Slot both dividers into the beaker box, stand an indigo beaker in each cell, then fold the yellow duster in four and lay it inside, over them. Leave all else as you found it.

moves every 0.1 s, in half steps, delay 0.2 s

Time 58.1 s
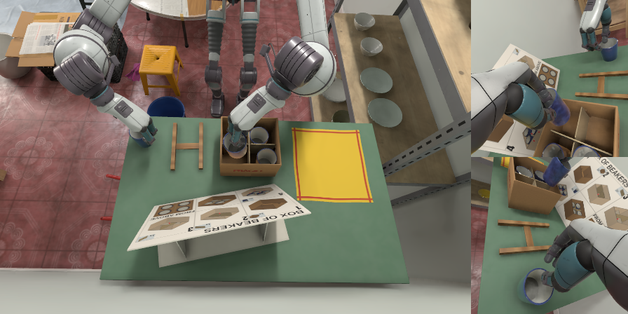C567 R430682348494600504583507444019t521538653i529578654m506578654e369674450 L511658336496600496576506565000t522449652i529429654m505429654e586681419

hold
L496532501497502497500
L491566502495504497500
L493590503
L500590500498500500500
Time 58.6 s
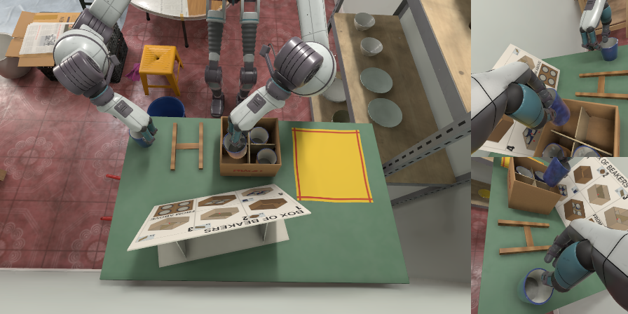C567 R430682348494600504583507444019t521538653i529578654m506578654e369674450 L511660336497600495576506564000t522449652i529429654m505429654e586681420

R500500500 L502588500
L500580502
L500558502
L500538500
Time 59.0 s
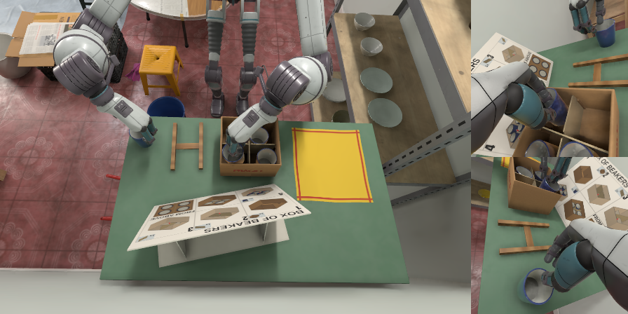C567 R430682348494600504583507444019t521538653i529578654m506578654e369674451 L510679336498600494577505564000t522449652i529429654m505429654e588690428

L500516500
Lt502477490
hold
hold
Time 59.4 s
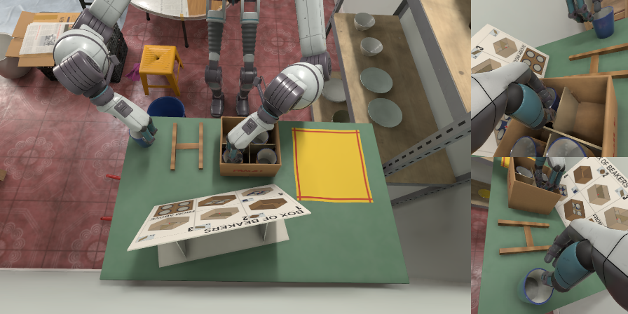C567 R430682348494600504583507444019t521538653i529578654m506578654e369674451 L510688336498600494577506564000t522450652i529430654m505429654e589694432

R500518500t500502500i501498500m500497500 L498504498t501488496i501508498m501505498
R502534500t500504500i501496500m500496500 L497504497t501500500i500501500m500501500
R504544501m500495500 L497502497t500501500i500499500m500499500
R502538498t500503500i500496500m500495500 L497500497
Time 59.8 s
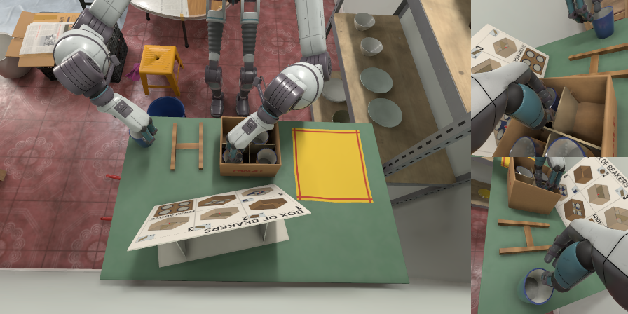C567 R430683348494600504583507444018t521539653i530578654m506577654e369674451 L510688336497600494577506564000t522450652i529430654m505430654e589694432

R502524500500502500500t500503500i500496500m500495500 L497500497t500499499i500498500m500498500
R500508500t500503500m500495500 L498494498t500500499
Rt500503500i500496500m500495500 L500460500t500504499i500495500m500495500
Rt500503500i500496500m500495500 L502422498t499511500i500491500m500492500e491472467
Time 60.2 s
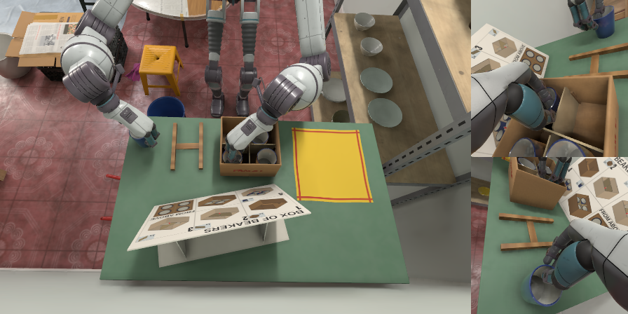C567 R431691348494600504582507444008t522543653i530573654m506571654e370677453 L509688335498600494577506564004t522453653i529428654m505428654e588694432

Rt500503500i500496500 L519402498500494500500t499517501i501487501m500489501
Rt500499500i500496500 L546412498502486500500t500515501i501486500m500488500
Rt500503499i499498499m500498499 L585448497502474500500t500513501i501487501m500488501
Rt501514495i499492496m501495497 L612482495502466500500t500509500i500490500m500490500
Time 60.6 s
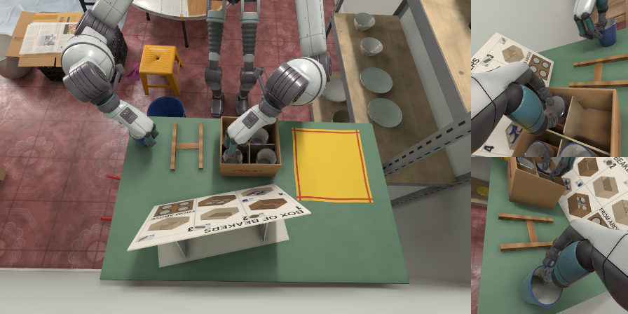C567 R430691348494600504582507443001t522546653i530568654m506566655e370677453 L510675335497600494576506565022t521463652i529419654m505420654e587689427

Rt503525491i499486494m501492496 L626504496502462498500t500506500i500495500
R502492500t503527489i500485493m501491495 L626504496502462498500t500503500i500499500
R500460500 L624504496502462498500i500501500
R500420498i499484493m500490496 L624502496502462498500
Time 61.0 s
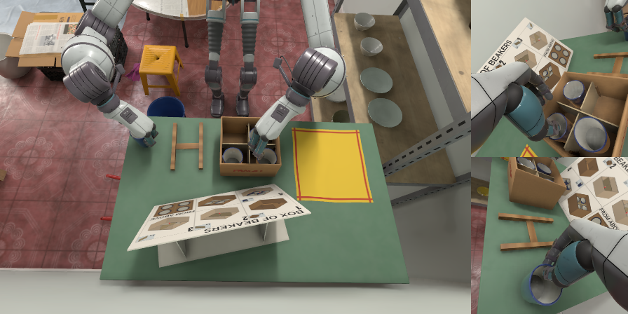C567 R431691348494600504582507444000t522548652i529565653m506564654e370677453 L532669334498600494560506580049t521476653i530406654m505407655e598687430

R502390498t502522491i498487494m500491496 L626504496502464498500e546502533
R511380498500500500500t502525489i498485493m501490495 L626504496502464498500
R535388498500498498500m501491495 L624506496502462498500
R564406498498498498500i499484493 L626502496502462498500
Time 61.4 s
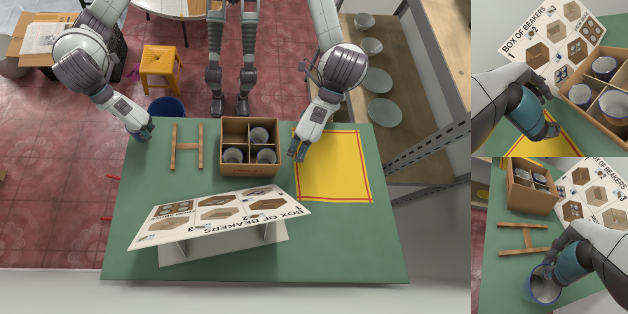C567 R431677348494600504582507444000t522549652i530565653m505563654e369672449 L558669333499600496536504593050t521477653i530406655m505406655e609688437

R596442501498498498500t502525490 L626504496502462498500
R615470502499498496500 L627504494502462498500
R623490501497498495500 L627504494502462498500
R623496501497500495500 L620508497502464498500
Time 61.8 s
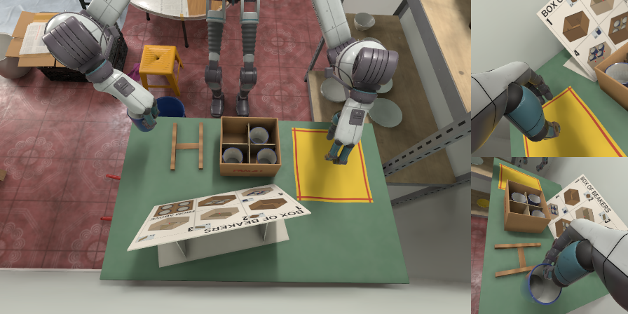C567 R443658348496600502583505444000t522549652i530565653m505563654e374666437 L584670333500600498510502600050t521477653i530406655m505406655e618687444

R624500504497498495500 L587526497500474498500
R624500504495498493500 L551544499500484498500
R625500502495498493500 L521536499500492498500
R623500501497498495500 L506516499
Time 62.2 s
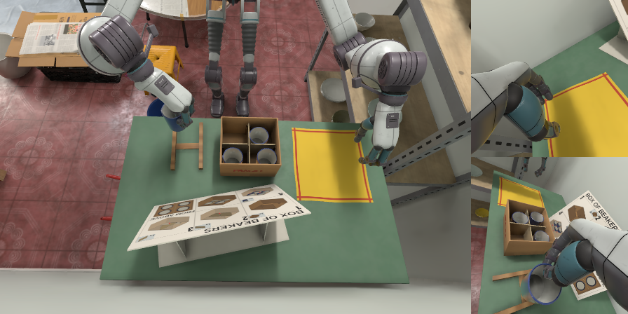C567 R469657349499600501584501445000t522549652i530565654m505563654e387669428 L608672332500600500485500599050t521477653i530406655m505406655e624685448

R622500503497498495500
R620500503495498495500
R608498504495498495500
R586498501497500495500
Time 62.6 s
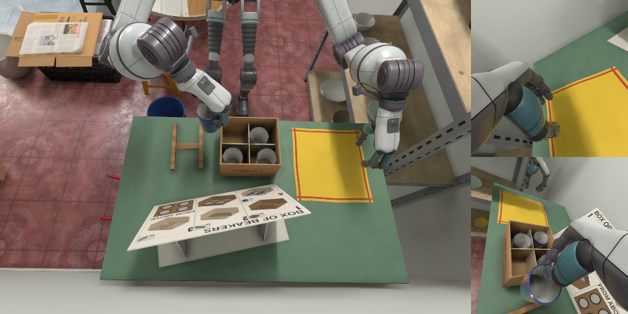C567 R495657349503600499584497446000t522549652i530565654m505563654e403672420 L611677332500600500482500598050t521477653i530406655m505406655e625687450

R549500501
R516500502498500498500
hold
hold
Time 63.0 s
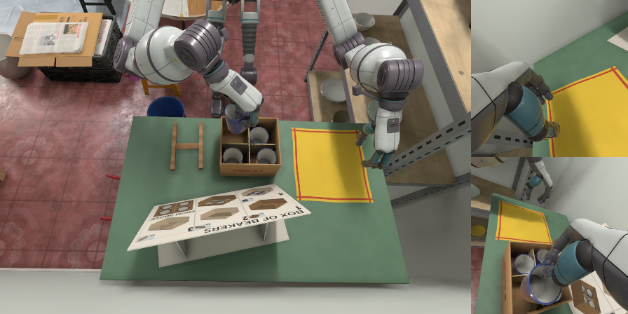C567 R513657349505600497585494447000t522549652i530565654m505563654e414673416 L611677332501600500482500598050t521477653i530406655m505406655e625687451

R499534496500500498500
R500568492501500496500e499542531
R499592494
R500592498
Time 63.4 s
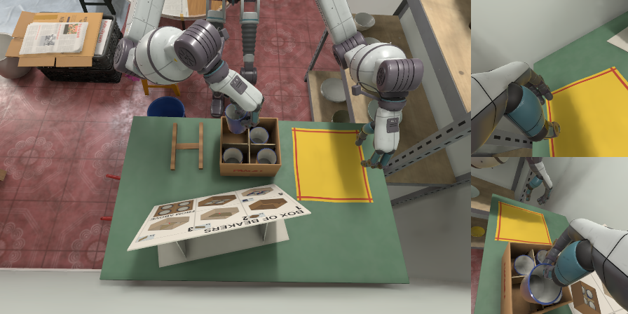C567 R513658349506600496584493447000t522549652i530565654m505563654e414674417 L610677332501600500482500598050t521477653i530406655m505406655e625687451

R500590502
R500580502
R500560502
R500540502
